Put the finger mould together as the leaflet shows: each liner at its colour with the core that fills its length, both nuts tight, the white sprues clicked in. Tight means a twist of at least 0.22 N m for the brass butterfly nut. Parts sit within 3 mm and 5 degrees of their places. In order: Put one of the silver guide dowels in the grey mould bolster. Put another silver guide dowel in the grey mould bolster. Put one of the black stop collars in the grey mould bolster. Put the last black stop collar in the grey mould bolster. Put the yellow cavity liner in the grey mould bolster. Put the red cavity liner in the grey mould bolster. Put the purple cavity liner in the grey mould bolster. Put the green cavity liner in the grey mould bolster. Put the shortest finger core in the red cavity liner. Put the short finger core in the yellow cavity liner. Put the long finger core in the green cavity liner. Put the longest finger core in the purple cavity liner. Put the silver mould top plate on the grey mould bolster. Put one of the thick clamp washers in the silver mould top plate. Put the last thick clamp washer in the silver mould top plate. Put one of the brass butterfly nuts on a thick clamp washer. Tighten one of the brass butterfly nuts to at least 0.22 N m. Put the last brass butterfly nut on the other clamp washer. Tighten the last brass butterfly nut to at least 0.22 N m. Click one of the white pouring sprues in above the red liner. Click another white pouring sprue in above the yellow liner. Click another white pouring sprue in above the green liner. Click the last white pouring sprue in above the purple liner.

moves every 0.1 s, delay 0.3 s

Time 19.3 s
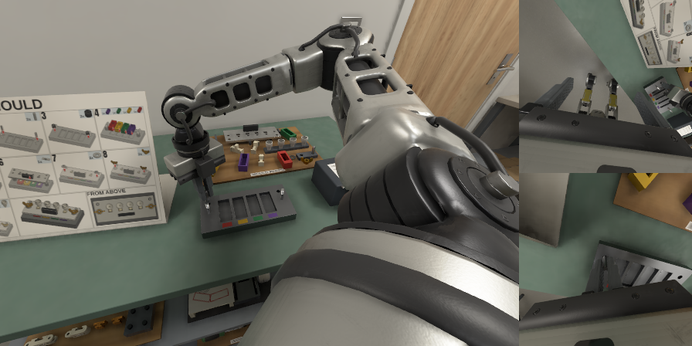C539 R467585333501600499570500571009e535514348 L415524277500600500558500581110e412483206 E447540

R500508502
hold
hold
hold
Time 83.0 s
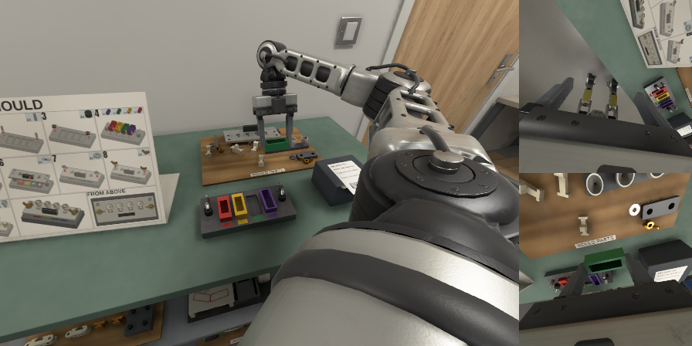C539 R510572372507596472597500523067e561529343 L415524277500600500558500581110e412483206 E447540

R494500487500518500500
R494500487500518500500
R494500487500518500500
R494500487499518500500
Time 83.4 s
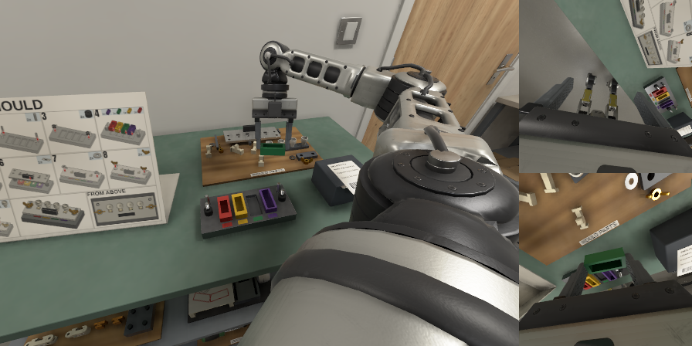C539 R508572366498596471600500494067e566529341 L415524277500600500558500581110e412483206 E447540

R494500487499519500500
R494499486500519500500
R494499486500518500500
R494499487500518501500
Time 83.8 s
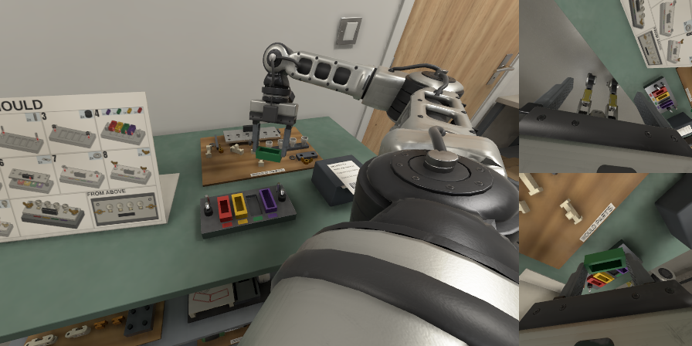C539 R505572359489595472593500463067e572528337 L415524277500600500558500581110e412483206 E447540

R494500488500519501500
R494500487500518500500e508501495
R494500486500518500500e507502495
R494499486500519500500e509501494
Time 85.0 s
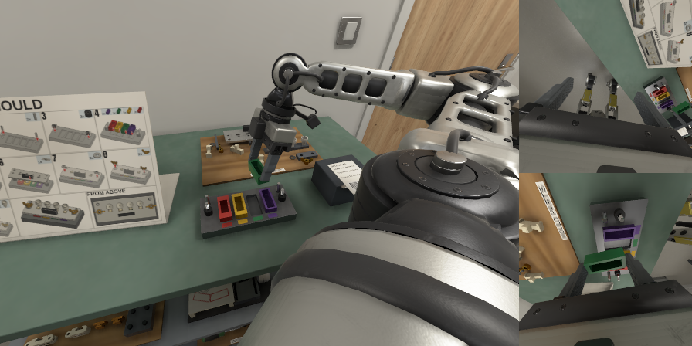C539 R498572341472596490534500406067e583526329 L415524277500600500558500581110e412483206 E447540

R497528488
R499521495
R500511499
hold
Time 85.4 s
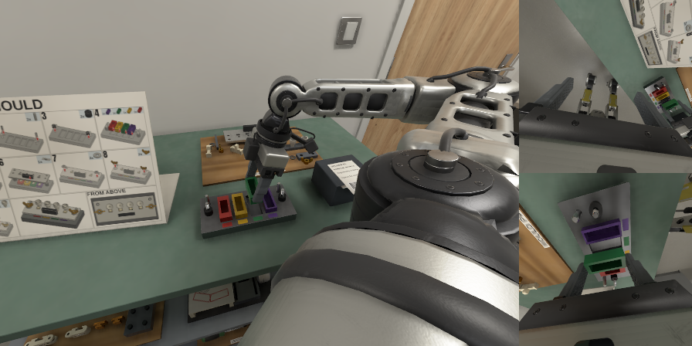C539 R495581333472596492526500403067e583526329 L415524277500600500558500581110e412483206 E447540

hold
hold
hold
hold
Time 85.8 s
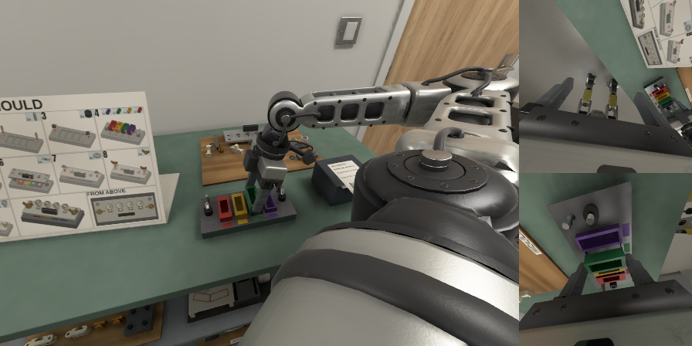C539 R495585332471595492526500404067e582526329 L415524277500600500558500581110e412483206 E447540

R500501500
R500503500
R500505500
R500505500
R500505500501500501500
R500505501
R501506501500500500500
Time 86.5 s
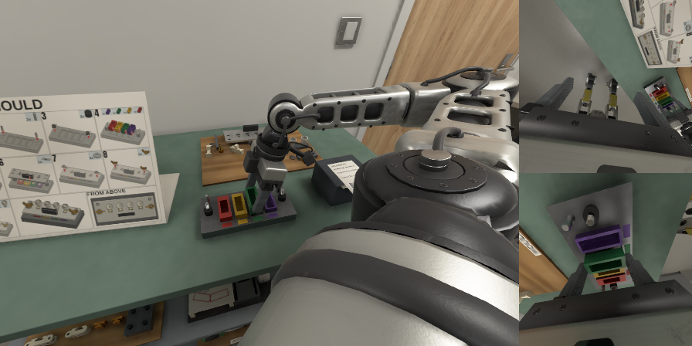C539 R495587332472596492526499404067e582526329 L415524277500600500558500581110e412483206 E447540

R501508501
R501509501
R500500501500500499500
hold
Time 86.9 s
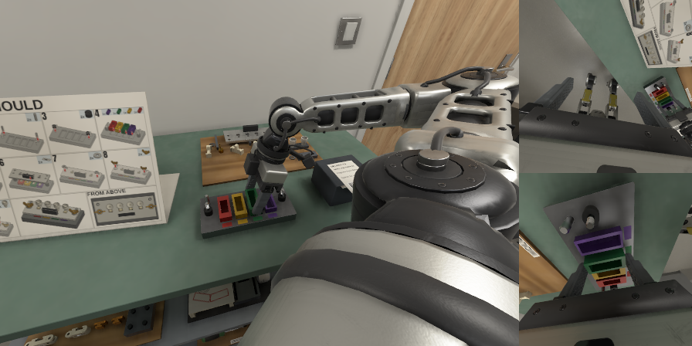C539 R495588333470595492526500404067e582526329 L415524277500600500558500581110e412483207 E447540

hold
hold
hold
hold
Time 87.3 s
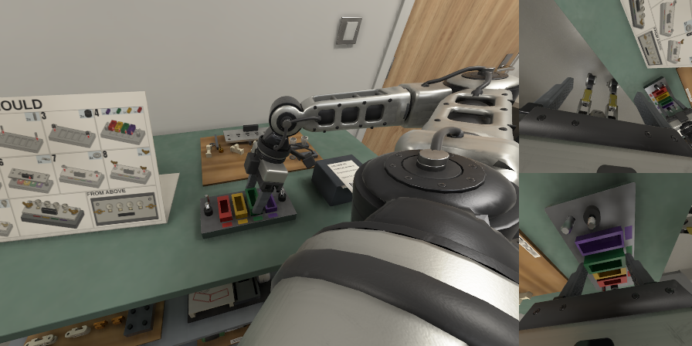C539 R495587333470595492526500404067e582526329 L415524277500600500558500581110e412483206 E447540

R500500499
R501498499501500499500
R501497499
R500498499500500499500
hold
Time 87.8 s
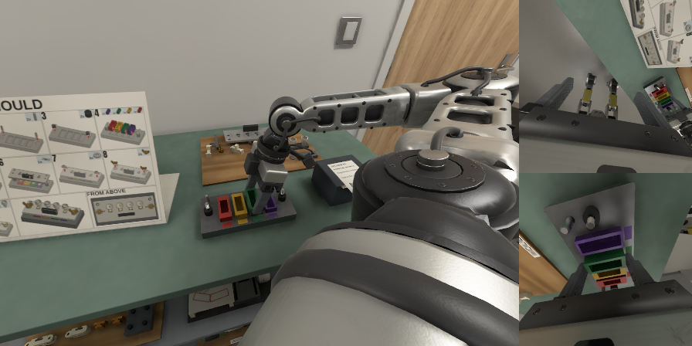C539 R495587332471595492526500404067e582526329 L415524277500600500558500581110e412483206 E447540

R500503500
R500505500
R500506500
R500507500
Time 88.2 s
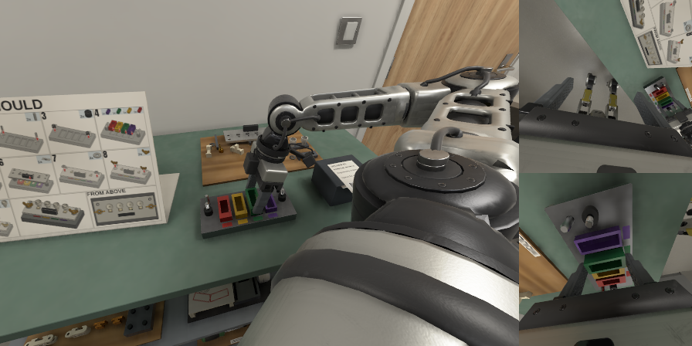C539 R495587332472596493526500404067e582526329 L415524277500600500558500581110e412483206 E447540

R500508500
hold
hold
R500500499500500500514
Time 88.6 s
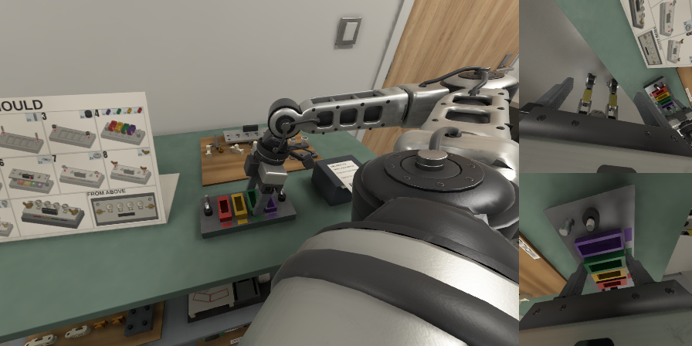C539 R495589332472596493526500404067e582526329 L415524277500600500558500581110e412483206 E447540

R500500499500500500509
R500500500
hold
hold
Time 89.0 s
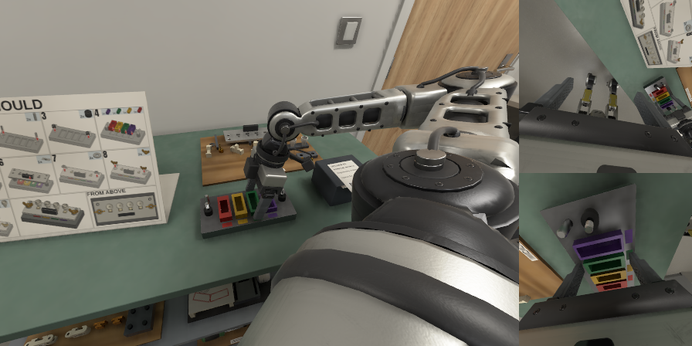C539 R495590332472596493526500404081e582526330 L415524277500600500558500581110e412483206 E447540

hold
R500493500
R500487501
R501486506500499500500
R502488512500497499500
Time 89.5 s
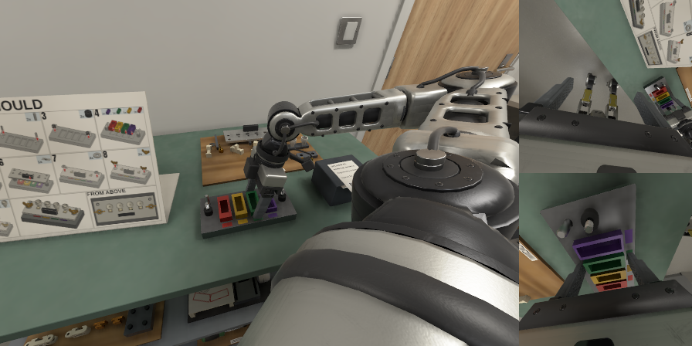C539 R495589332472596493526500404076e582526330 L415524277500600500558500581110e412483206 E447540

R502490517500492498500
R501494519501486497460
R502497520502483496460
R503498519502483496467
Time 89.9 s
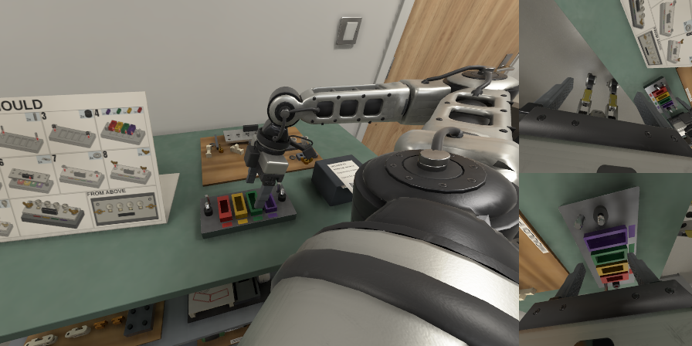C539 R496583337474596491532500405076e581526330 L415524277500600500558500581110e412483206 E447540

R503499517502484497500
R503500517502484497500
R503500518503483497500
R502501518503483497500
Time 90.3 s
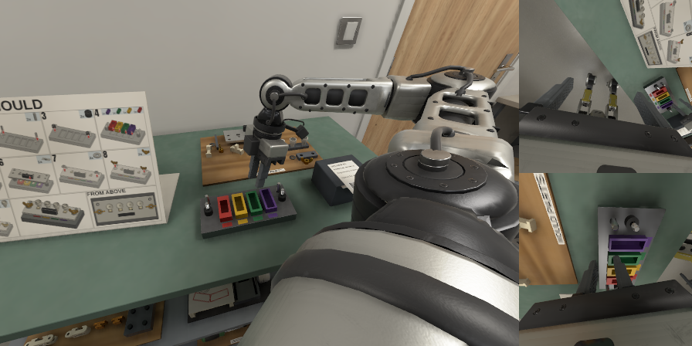C539 R497582344481597488553500415023e578527333 L415524277500600500558500581110e412483206 E447540

R502500519503483497500
R503500520503483497500
R502500520503484497500
R502500519504484498500
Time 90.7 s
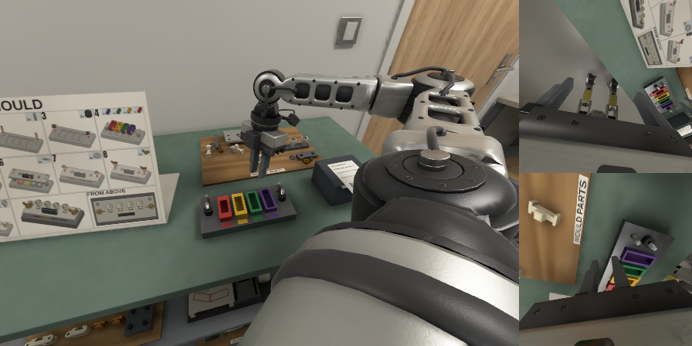C539 R498582352488599488573500432023e573528336 L415524277500600500558500581110e412483206 E447540

R501500519504483498500
R501500519504483498500
R501500520504483498500
R503500520504483499500
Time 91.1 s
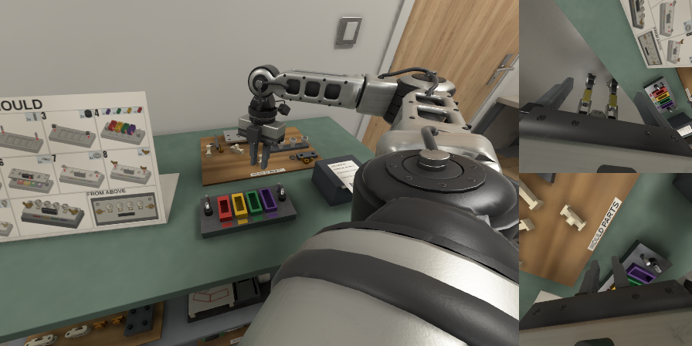C539 R498582362496599491590500455023e568529340 L415524277500600500558500581110e412483206 E447540

R502500520504484499500
R502501520504484499500
R502502522504485499500
R503503523503487500500
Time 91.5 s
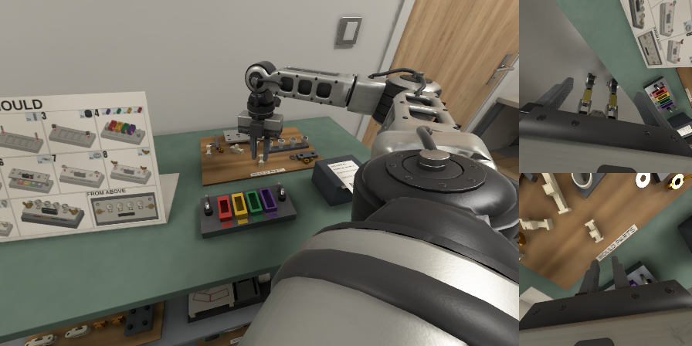C539 R499582370499600495597500477023e565530341 L415524277500600500558500581110e412483206 E447540

R502504517502492500500
R501504509
R501503504
hold
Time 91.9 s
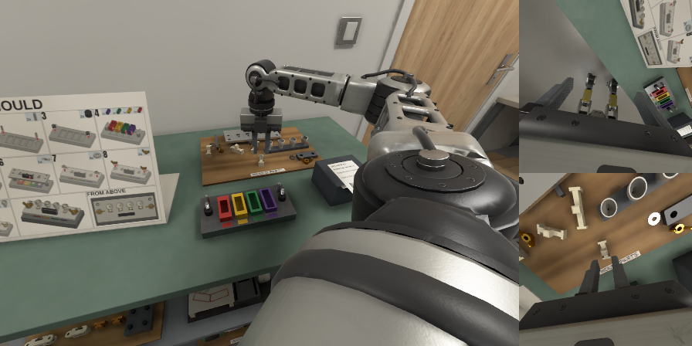C539 R500583379500600500600500498023e562531343 L415524277500600500558500581110e412483206 E447540

hold
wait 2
R499507500500499500500
R499514500
R500514500500499500500
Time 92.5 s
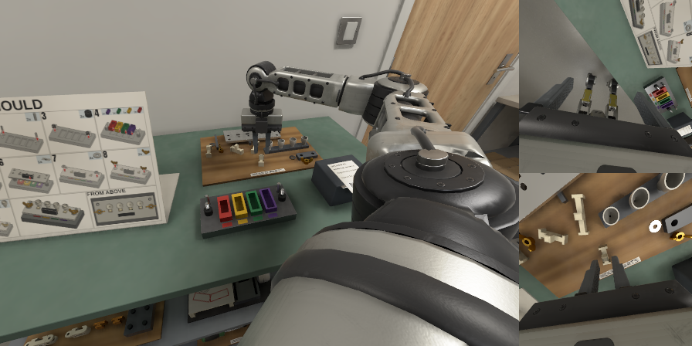C539 R500584381500600501600500499023e561531343 L415524277500600500558500581110e412483206 E447540

R500509500
R500504500
hold
hold
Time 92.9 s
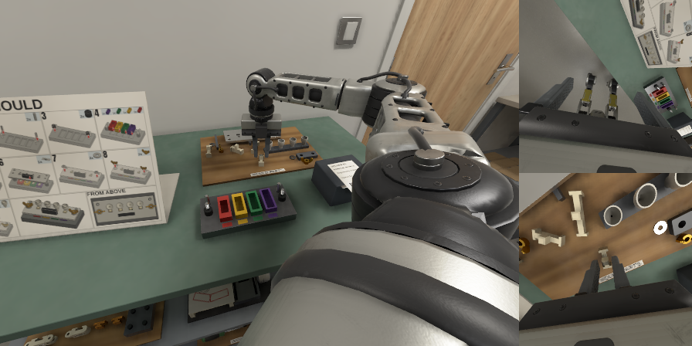C539 R500589381500600500600500500023e561532343 L415524277500600500558500581110e412483206 E447540

R500500500500500500477
hold
hold
hold
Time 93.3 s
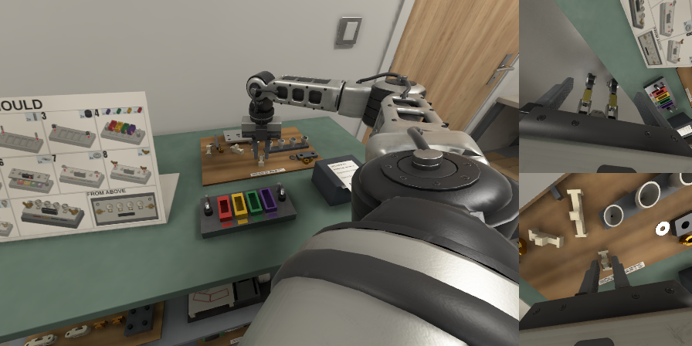C539 R500589381500600501600500500018e561532343 L415524277500600500558500581110e412483206 E447540

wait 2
R499493499
R498485497
R496482492
R494482485499499500500
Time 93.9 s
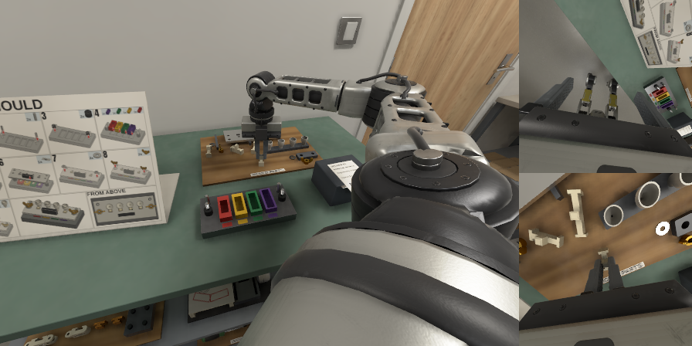C539 R500588381500600500600500500011e561532343 L415524277500600500558500581110e412483206 E447540

R491484478499497500500
R488489471500495500500
R485494463500494500500e501497501
R482496457500493500500e498497502
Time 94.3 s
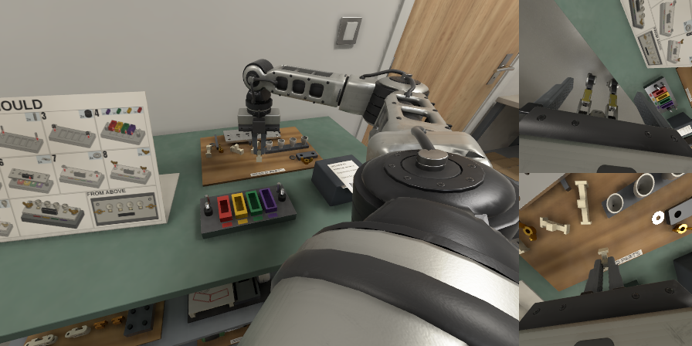C539 R497581374500600500600500502011e562531343 L415524277500600500558500581110e412483206 E447540

R479498454499493500500e492499504
R478500453499492500500
R478502452499492500500
R479503452499492500500
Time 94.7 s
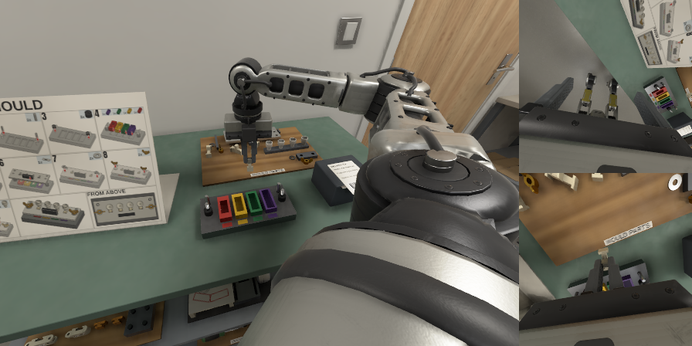C539 R491579359500600501599500511011e562530343 L415524277500600500558500581110e412483206 E447540

R481503457500493500500
R485503464500495500500
R491502475
R495502487
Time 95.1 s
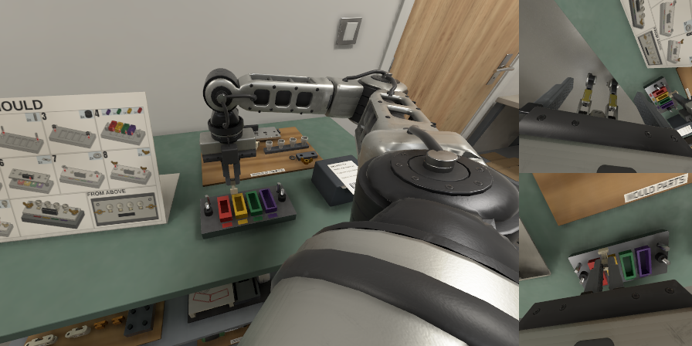C539 R481580336500600501597500524011e552532346 L415524277500600500558500581110e412483206 E447540

R498501495
hold
R500500500
hold
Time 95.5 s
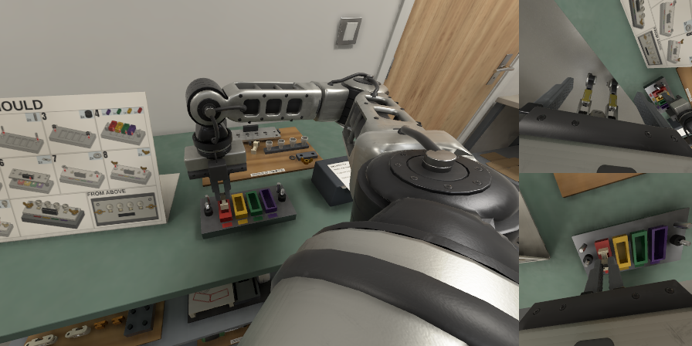C539 R478580328500600501597500526011e547533347 L415524277500600500558500581110e412483206 E447540

hold
R500501500
R500502499
R500504499
R500505499
R500506500
R500506500
